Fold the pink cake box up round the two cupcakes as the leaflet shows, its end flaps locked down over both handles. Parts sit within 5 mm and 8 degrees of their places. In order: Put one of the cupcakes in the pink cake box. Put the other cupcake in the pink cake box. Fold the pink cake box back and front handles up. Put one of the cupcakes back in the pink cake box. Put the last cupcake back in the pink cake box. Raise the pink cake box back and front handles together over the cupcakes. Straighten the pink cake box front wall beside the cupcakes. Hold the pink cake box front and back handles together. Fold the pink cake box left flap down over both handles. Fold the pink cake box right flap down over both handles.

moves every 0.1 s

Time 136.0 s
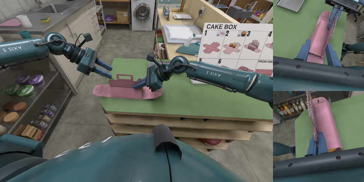C549 R499593343421561507508499600003e600551292 L473580353575566506507501400040e381534293 E512549

L489496503500501501500
L491496503500508501500
L492497502500513502500
L493497502500516502500
L494496502500517501500
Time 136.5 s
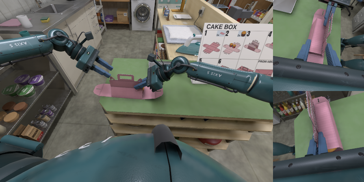C549 R501594344421561508510499600003e600551292 L472580354575566492488501401040e383535297 E512549

L496497501500517501500
L502500499499516501500
L503501498499514501500
Re499499501 L503501499500511500500e510497511
L502500500500507500500
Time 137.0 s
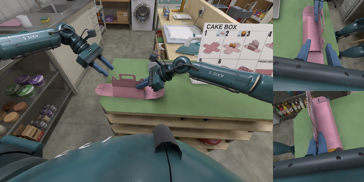C549 R502594344422561509510499599003e601551291 L473579353570566473464501407040e389535304 E512549

L500500501500499500500
L499501501500492500500
L497501501500488500500
L497500501500487500500
L497500501500489500500
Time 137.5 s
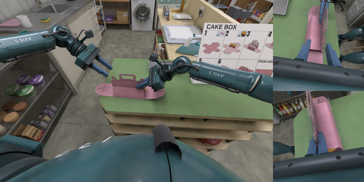C549 R502594344422561509510499599003e601551291 L472580353573566485479501402040e386534300 E512549

L498500501500492500500
L500500501500496500500
hold
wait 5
L501500500
hold
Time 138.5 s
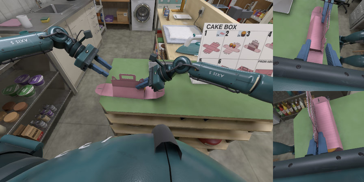C549 R502594344422561509510499599003e601551291 L472579353574566489485501401040e384534298 E512549

hold
hold
R502503501499502498515 L495493501
R502501503498503497518 L491485502500500500503
R501499505 L491481502500500501500
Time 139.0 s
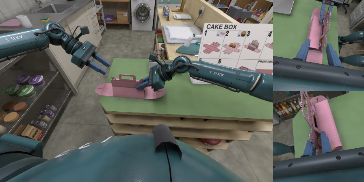C549 R502594344423563510512500599019e601550292 L469575354574567489485501401043e383534297 E512549

R500495507499500499518 L493482501500500503513
R501493507 L496487501501500506500
R501492506500500500517 L498492501501500509517
R500491506 L500493501501500511500
R501492506500500500518 L502493501501500511516
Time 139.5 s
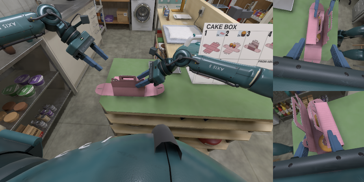C549 R502590348423563509512501599051e600548293 L468569354563577490485500401073e384530298 E512549

R501493505 L503493501500500510500
R500494503500500500517 L503494500500500509500
R500495502 L501496501501500505500
R500496501500500500518
R500497500 L500500500
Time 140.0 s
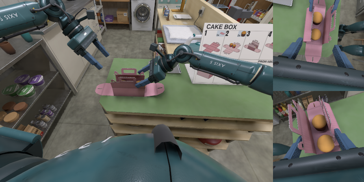C549 R503587349423563509512501599085e599547294 L468567355555583491485499401081e387527301 E512549

R500498500500500500519
hold
hold
hold
R500501499500500500510
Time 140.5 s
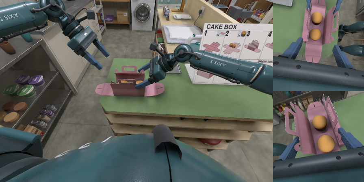C549 R503586349423563509512500599104e599547294 L468567354555583491485499401081e387527301 E512549

R500500499
hold
hold
hold
R505495500
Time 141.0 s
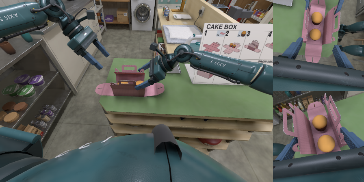C549 R503586349423563509512501599110e599547293 L468567354555583491485499401081e387527301 E512549

R510490499
R514488499
R514488499
R515488498
R514489497
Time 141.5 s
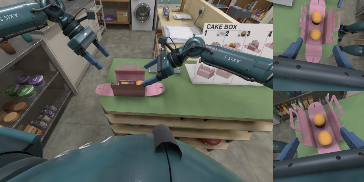C549 R511580348423563509512500599110e604544290 L468567354555583491485499401081e387527301 E512549

R514489498
R514489499500500500493
R514493501500499499500
R513499503500497499480
R512506507500496498500
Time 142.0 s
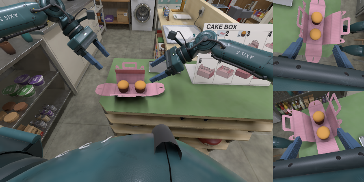C549 R518576349424564507510500600090e608543288 L468567354555583491485499401081e387527301 E512549

R510511508499495497481
R506514506499496498500
R503515504500498498482
R501516502
R499516501500500499481
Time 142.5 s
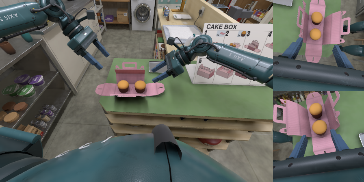C549 R520584351426567503505500600058e605546289 L468567354555583491485499401081e387527301 E512549

R498517500500500498500
R498517499500500498481e498502501
R499516500
R499516501500500499483
R499516501500500498500
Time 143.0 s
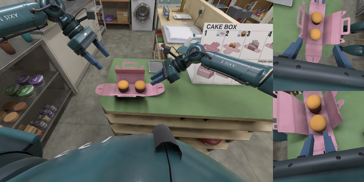C549 R519593351428569503504501600022e604548290 L468567354555583491485499401081e387527301 E512549

R499514501
R499508500500500499500
hold
hold
R498507501
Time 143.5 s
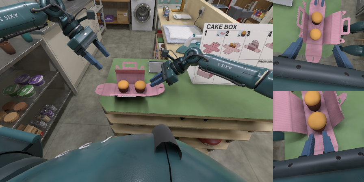C549 R519597352429570503505500600022e603550291 L468567354555583491485499401081e387527301 E512549

R496515501500499500500
R494519500500498500500
R494518500500498501500
R493513500
R493507500500499500500
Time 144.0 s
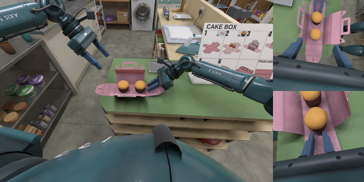C549 R515605352428569501502501600022e599555292 L468567354555583491485499401081e387527301 E512549

R493504500
R492503500
R492502500
R493501501
R494500500
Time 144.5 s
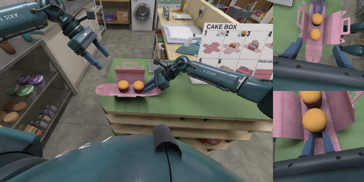C549 R512606352428570501501501600022e596555293 L468567354555583491485499401081e387527301 E512549

R494500499
R493501499
R493501500
R496501500
hold
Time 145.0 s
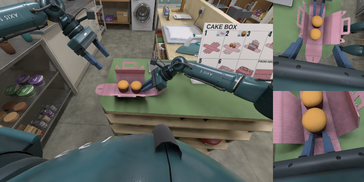C549 R509607352428570501501501600022e594556294 L468567354555583491485499401081e387527301 E512549

hold
R500500501
hold
R500499502
R500499502
R499500502
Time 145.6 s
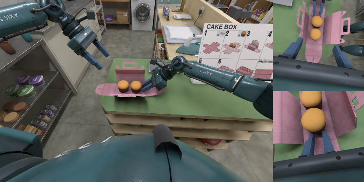C549 R509606352428570501501501600022e594556294 L468567354555583491485499401081e387527301 E512549

R499500502
hold
hold
hold
R507498499500500500505
R514497498
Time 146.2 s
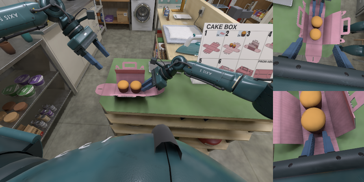C549 R510606352428570500501501600024e594556294 L468567354555583491485499401081e387527301 E512549

R518496497
R517496494501500500505
R511496485
R504498477500500500505 L501500499500500500495
R501499474 L509501495500499498500e500496499
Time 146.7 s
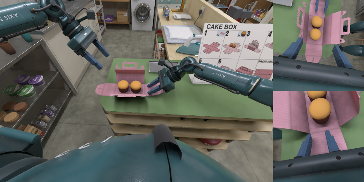C549 R516604346428570501501500600037e603554289 L469567354555583491485499401076e387527301 E512549

R499499475e515494491 L518501490499498495493e498497499
R496500480 L525501487499498493500e499504500
R492501487 L528501487500497493493e500505501
R488502494 L529501486500497492500e501502501
R486500498499500500504 L530501485499497492493
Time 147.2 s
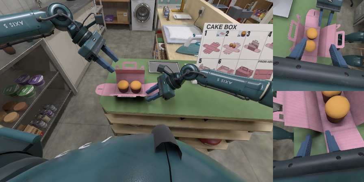C549 R513604337428570501501500600037e606553287 L482567348565576493489500401062e387527301 E512549

R486500500 L528500484500497492500
R488501501500500500495 L527500484500497492496
R493500502 L524500486499497493500
R498500504500500500484 L519500490499497494500
R500500505 L511500494
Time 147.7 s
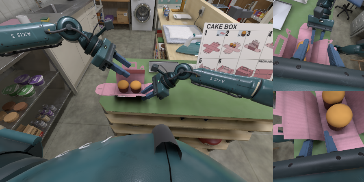C549 R508604338428570501502500600026e603553290 L496567340575566496495500400050e388528302 E512549

R500500505500500500487
R500500505
R500500505500500500492
R500500504
R500501503
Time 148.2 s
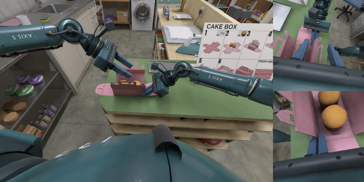C549 R508604340428570501502500600004e602553290 L497567340575566497496500400050e388528302 E512549

hold
hold
R500500500500500500495
hold
hold
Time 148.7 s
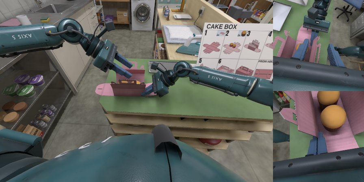C549 R508604341428570501501500600001e601553291 L497567340575566497496500400050e388528302 E512549

hold
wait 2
L500506501
L500511502
L501513502501500499500
L501513502
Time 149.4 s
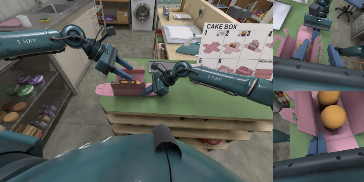C549 R508604341428570501501500600001e601553290 L497572340576565497496501400050e388530303 E512549

L500514501
L500512502500500500496
L500506503
L500501504500500500483
L500499504
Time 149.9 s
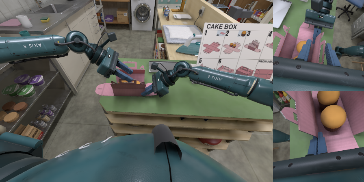C549 R508604341428570501501500600001e601553291 L497576342576565497496501400033e389532304 E512549

L500499504500500500482
L500500504
L500500503
hold
hold
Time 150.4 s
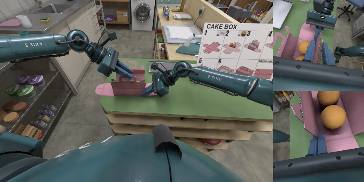C549 R508604341428570501501500600001e601553291 L497576343576565497495501400020e390532304 E512549

L501500500500500500489
hold
hold
hold
L500500500500500500493
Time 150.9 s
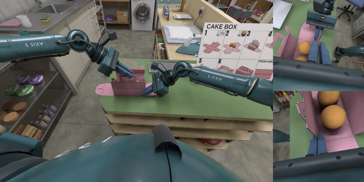C549 R508604341428570501501500600001e601553291 L497575343576565497495501400003e390532304 E512549

hold
L499500501
L499500502
L500500504
L500500507
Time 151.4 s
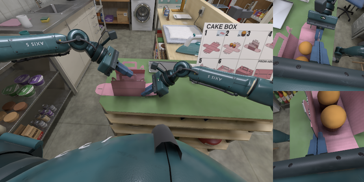C549 R508604341428570501502500600001e601553291 L497576344576565497495500400000e390532305 E512549

L500501509
L500502510
L499504512
L499507513
L499509512
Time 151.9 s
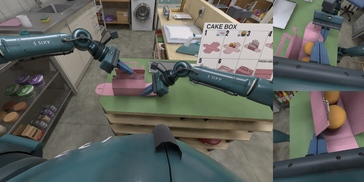C549 R508604341428570501502501600001e601553291 L497578350576565496495500400000e392533307 E512549

L499511510e503501503
L499512509
L499513508
L500513507
L500511505
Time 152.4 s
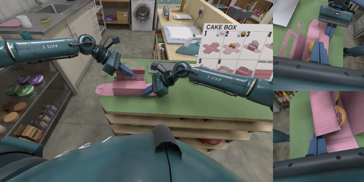C549 R508605341428570501502501600001e601554291 L497584354576565496495500400000e395536309 E512549

L500509503
L500507502
L500505501
L500503501
hold
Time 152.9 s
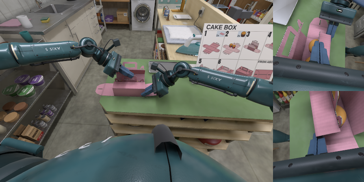C549 R508605341428570501502501600001e601554291 L497587355576565496495500400000e395537310 E512549

hold
R500500500501500500514
R500500500501500500510
hold
hold
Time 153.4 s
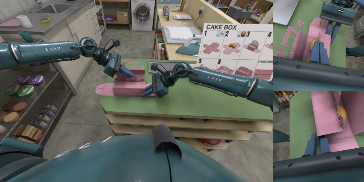C549 R508605341428570501502500600011e601554290 L497587355576565497495500400000e395537310 E512549

R501499500500500500503
R508499500
R515498500500500500505
R518498500
R517496502500500500514
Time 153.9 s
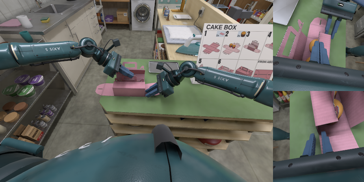C549 R515604341428570501502500600021e605553288 L497587355576565497495501400000e395537310 E512549

R511493507500500501500
R505489511500500502519
R501487513500500502500 L500501500
R500487514500500502519
R500486514500500502500
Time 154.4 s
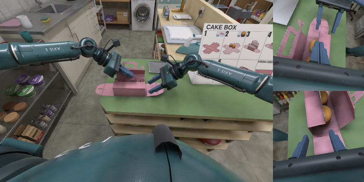C549 R517598348426567501502500600058e604552289 L497587355576565497495501400000e395537310 E512549

R501486514500500502519
R500486514500500502500
R501486514500500502519
R501486514
R501486514500500502517
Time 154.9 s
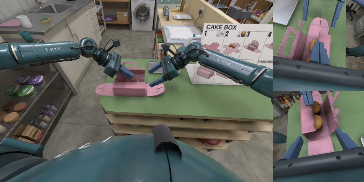C549 R518590355424565501502500600091e601550292 L497587355576565497495500400000e395537310 E512549

R499489512
R495491510500501501506
R486494506500501501500
R477498502
R473500499
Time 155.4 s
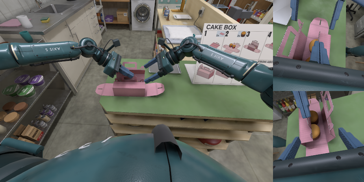C549 R510587359422563501502500600101e595549295 L497587355576565497495500400000e395537310 E512549

R472500499
R474499499
R479500499500500500503
R488500498
R496500496500500500484
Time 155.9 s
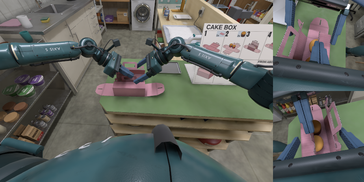C549 R500586358423563501502500600104e588549299 L497587355576565497495500400000e395537310 E512549

R500499495
R501499495500500500473
R500500496
R500500496500500500478
R500501495
